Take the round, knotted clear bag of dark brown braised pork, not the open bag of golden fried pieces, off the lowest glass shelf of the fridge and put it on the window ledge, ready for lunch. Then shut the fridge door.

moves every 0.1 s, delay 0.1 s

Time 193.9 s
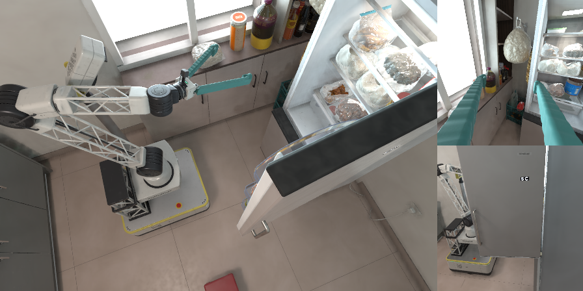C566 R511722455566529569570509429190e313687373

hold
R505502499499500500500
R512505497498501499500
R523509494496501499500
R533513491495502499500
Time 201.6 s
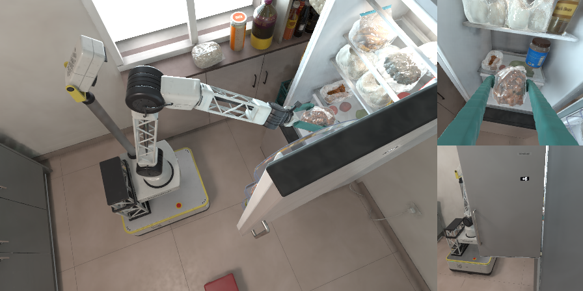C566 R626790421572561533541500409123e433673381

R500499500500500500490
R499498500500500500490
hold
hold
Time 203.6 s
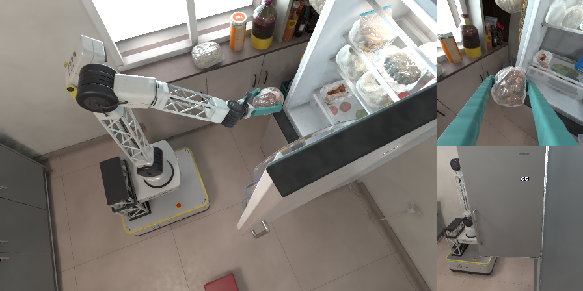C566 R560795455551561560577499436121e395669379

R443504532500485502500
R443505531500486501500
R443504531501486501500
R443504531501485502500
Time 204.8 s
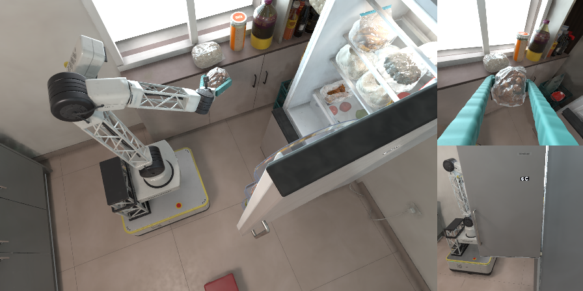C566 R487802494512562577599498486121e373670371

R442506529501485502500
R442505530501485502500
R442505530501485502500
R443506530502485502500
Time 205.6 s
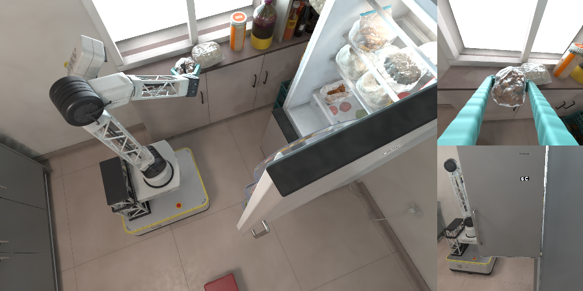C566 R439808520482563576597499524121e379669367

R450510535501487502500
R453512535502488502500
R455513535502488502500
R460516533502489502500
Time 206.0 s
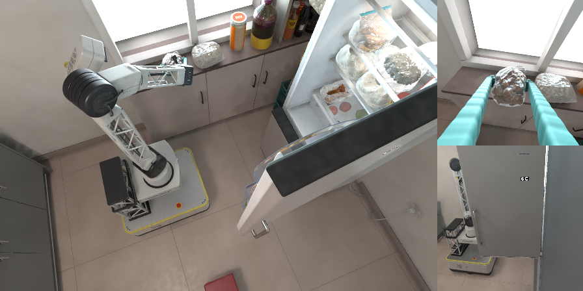C566 R418813535470563571592499540121e389669374

R465518530502491502500
R473521523502493502500
R481525517501495502500
R489526510
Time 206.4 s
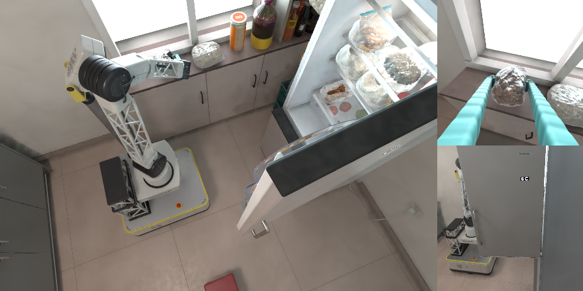C566 R404822546461562568586499550121e398669389

R495525504
R499520500
R500516500500499500500
R500510500
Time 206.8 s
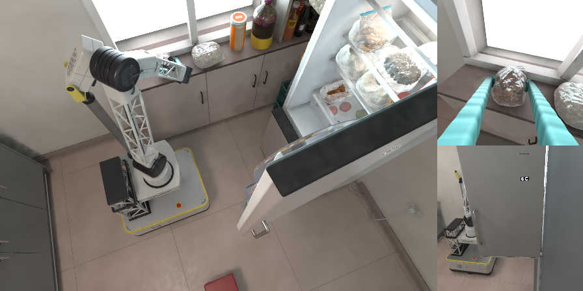C566 R402831548459561568586500552121e404670401

hold
R499504501
hold
hold
R499505502499500500540
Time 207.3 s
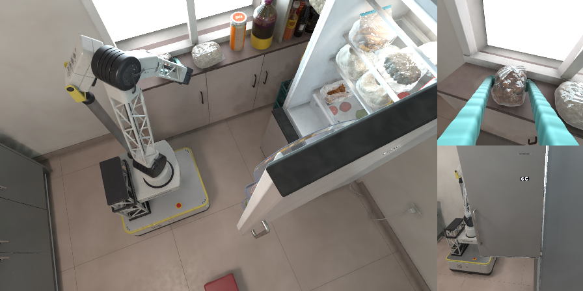C566 R402832548459561568585499552122e405671402

R499505502499500500540
R499505501499500500540
R499505501499500500540
R499504502499500500533
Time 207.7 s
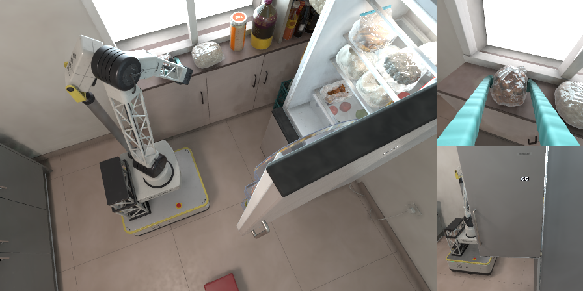C566 R402833547459561568585499552143e405671402

hold
hold
R500500500
hold
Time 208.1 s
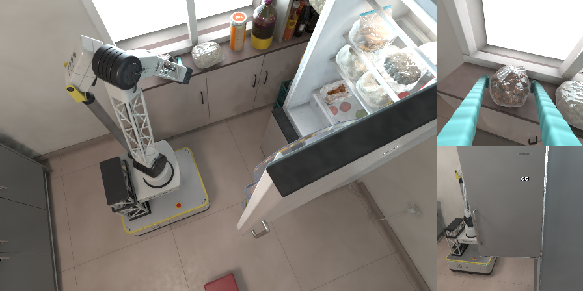C566 R402834548459562567585500552168e406671403

hold
R501498498
R504493493
R508487487
R512481481
R514478476499500500500
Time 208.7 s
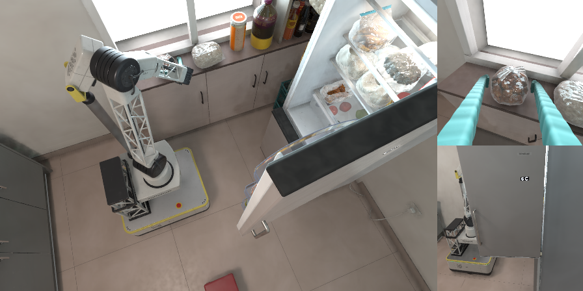C566 R404831545459561568585500552168e404670399

R515474471
R517474468498501499500
R518474464497502498500
R519475461496503498500
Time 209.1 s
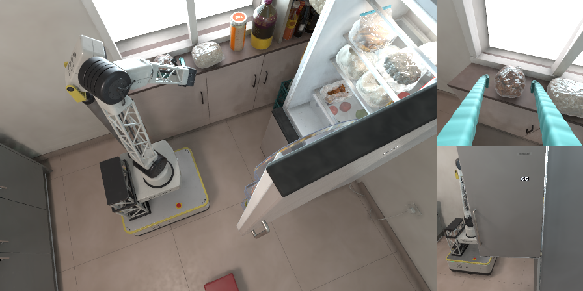C566 R411820533460562567586500552168e397669385

R520476458495503498500
R518478460495503497500
R515481466495502497500
R512486474495502498500
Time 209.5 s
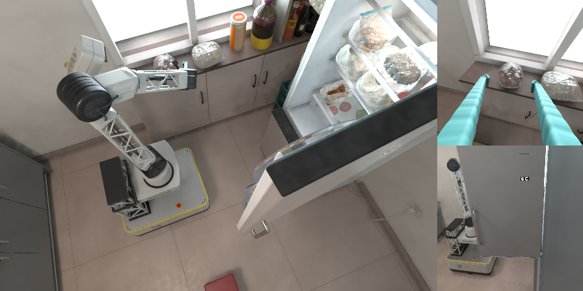C566 R419810517464566566588500548168e383669369

R509490482
R505494490498500499500
R502498496
hold
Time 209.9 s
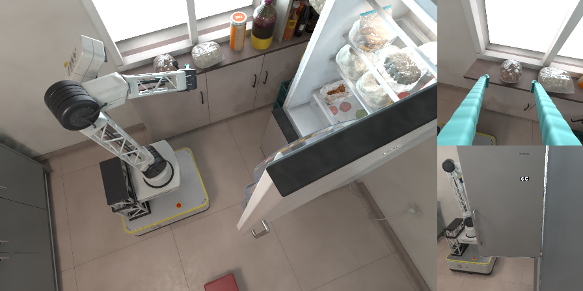C566 R422805508467569565589500546168e376670363

hold
R503502493499500499500
R507505484498499499500
R511508472498499499500
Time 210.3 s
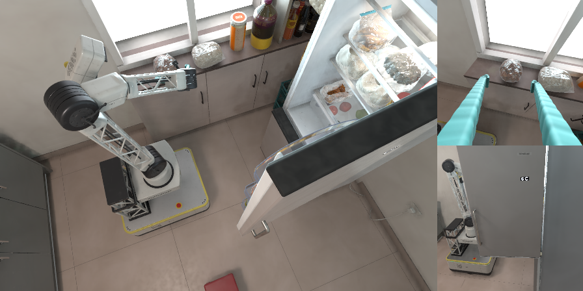C566 R423806507467570564589500546168e375670363

R514513463496498498500
R517515455495498497500
R520517450494497497500
R520517447494497497500
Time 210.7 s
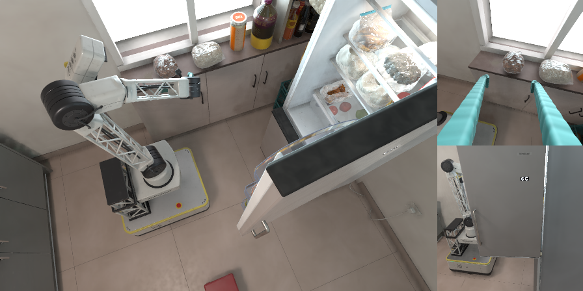C566 R429810492467572561588499548168e371670364

R521517448493497497500
R520516449492497497497
R520516448491497497500
R520516448491498497484
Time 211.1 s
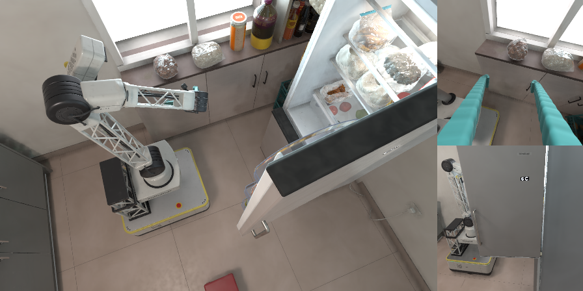C566 R438817470468576557586498551168e369670369

R520516448492498497500
R519516447492497497470
R519515447492497497500
R519515447492498497469
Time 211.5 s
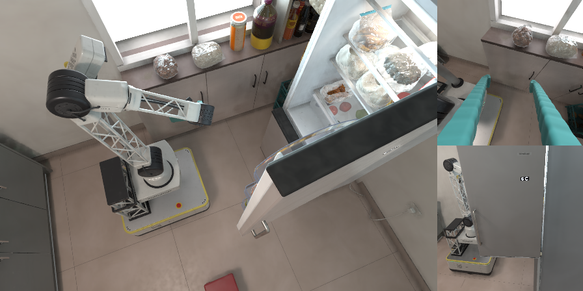C566 R446823448469580551585498553154e371670375

R518514447492499498500
R518514446492499498500
R519513446492499498481
R518512446492500498500
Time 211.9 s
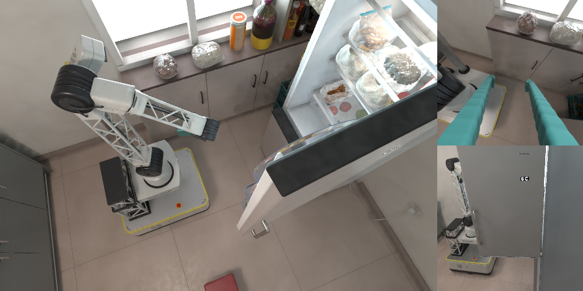C566 R454829426472584547585499553123e377669379

R517512446492500498475
R516511446492501498500
R515510447493502498477
R514509447493504499500
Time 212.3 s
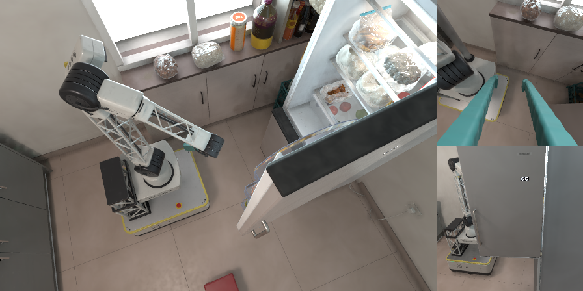C566 R461834403475587543586499552094e384669380

R514509447493505499500
R514508447493505499483
R513507447493505499500
R512506446494506499474
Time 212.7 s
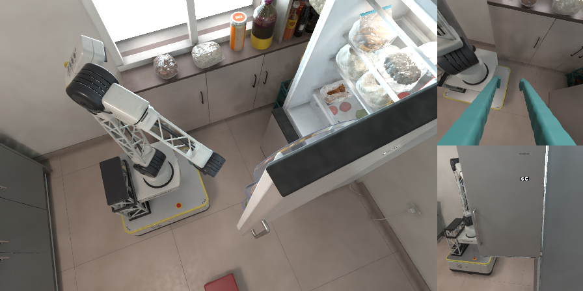C566 R467837381480589541590499544074e391669379

R512505444494507498500
R512505442494507499475
R513504440494508500500
R514504438494508500474
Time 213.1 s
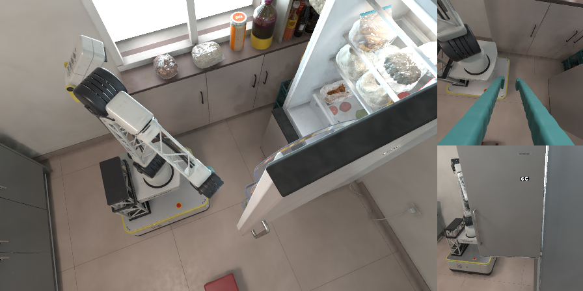C566 R472839358487591540594498534041e399669374

R514504436495508500500
R514503436495508500476
R516503435496508500500
R518503436496508500500
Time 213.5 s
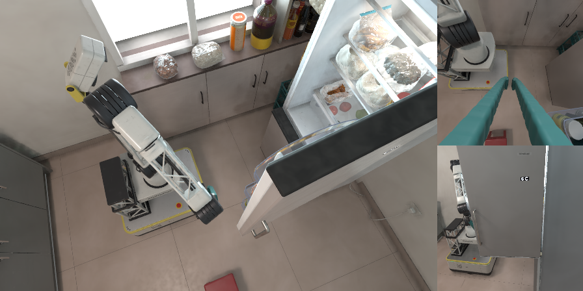C566 R478841331493592539598498522009e409670363

R520504436497507501500
R520502437497507501500
R522503437498506501500
R523502438499505501500
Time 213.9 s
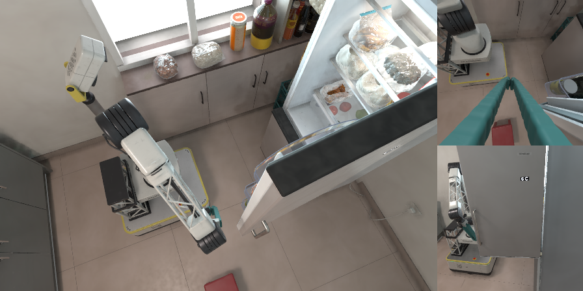C566 R486842304497592538599499511000e419674346

R526503439499505501500
R528502440500504500500
R531502442501503500500
R535503444502503500500
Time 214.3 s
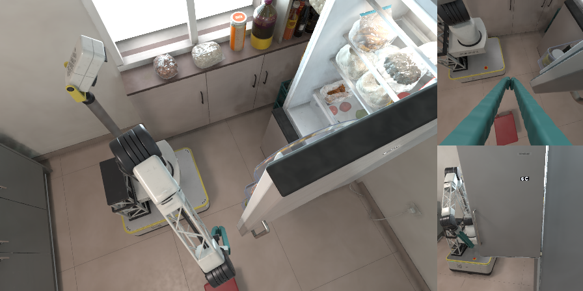C566 R496842279498592540600500504000e431681326

R542502453503502500500
R548502463505501500500
R554501477508500499500
R559500493511500498500
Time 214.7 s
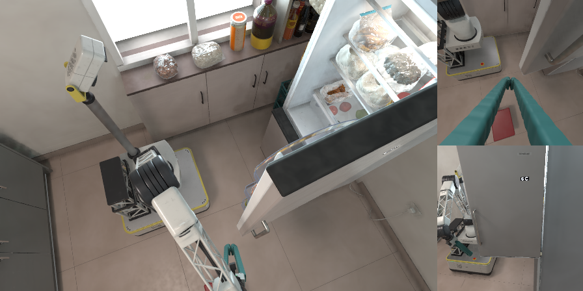C566 R513843258498589546600502502000e446694304

R559500507512499497500
R551499517512498497500
R538498518510499497500
R526498516508500497500
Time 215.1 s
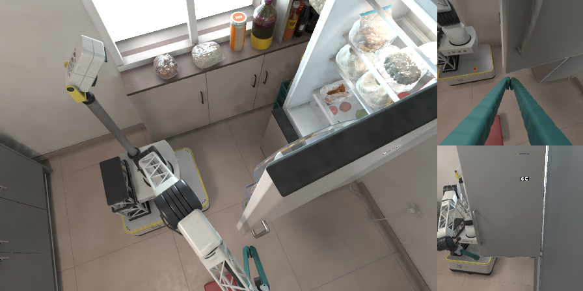C566 R536843259497581559600500505000e464710290

R516498511506500497500
hold
hold
hold
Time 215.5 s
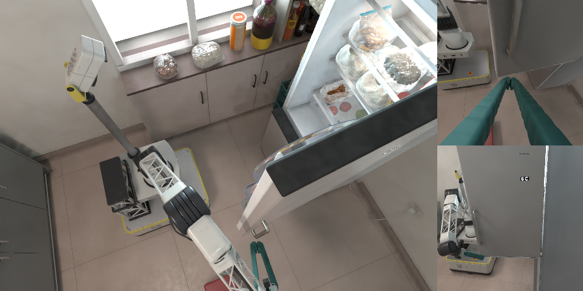C566 R543842264498576565600498506000e469714287

hold
R500500507
R499500514
R497499520
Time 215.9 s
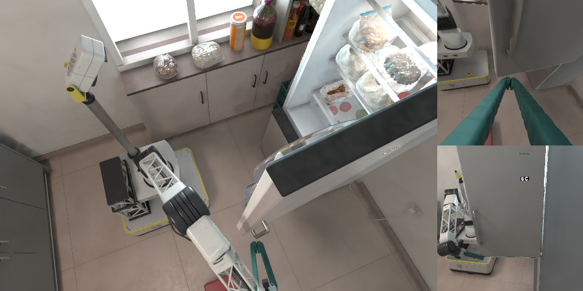C566 R543842265499576565600497505000e468714288

R494499524
R491499527
R488499527499499500500
R484499531499499501500
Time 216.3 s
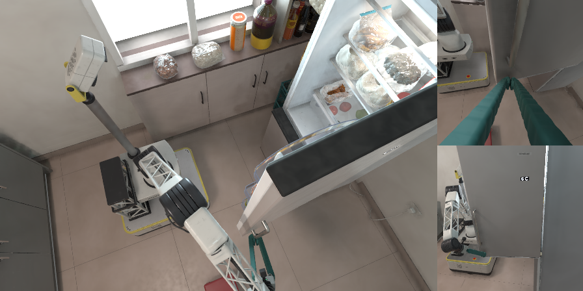C566 R541842274499576565600497505000e465708294

R479500538499499501500
R476500544499498501500
R475499548499498501500
R476499553499498502500
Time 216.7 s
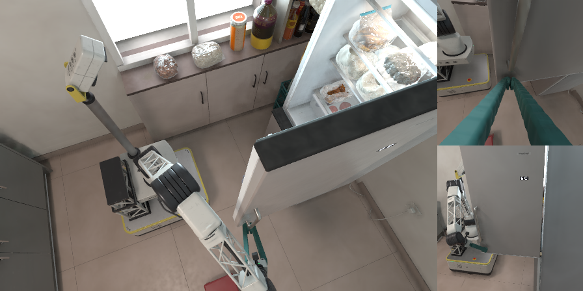C566 R533842289498577564600497507000e459699305

R477498556500497502500
R479499557500497502500
R482499558500498502500
R485499558500498501500
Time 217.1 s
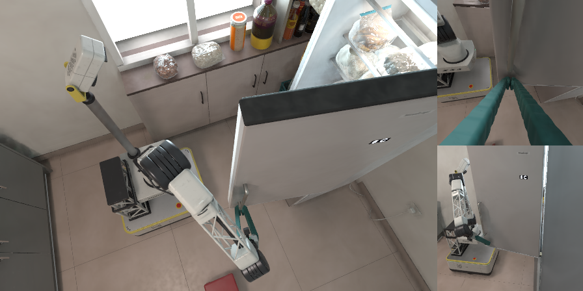C566 R523842313495578563600499510000e451689321

R488499559500498501500
R491499560
R494499560
R497499560
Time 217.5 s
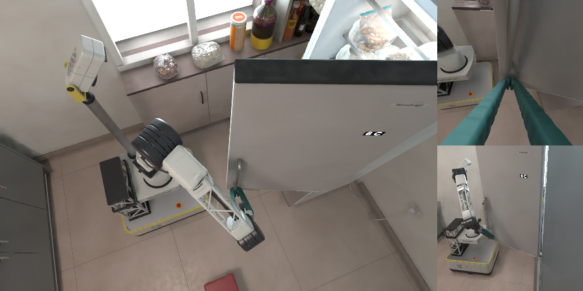C566 R518842338492579561599501512000e445682337

R500499560
R503500560502501500500
R506499560
R510500560502502500500
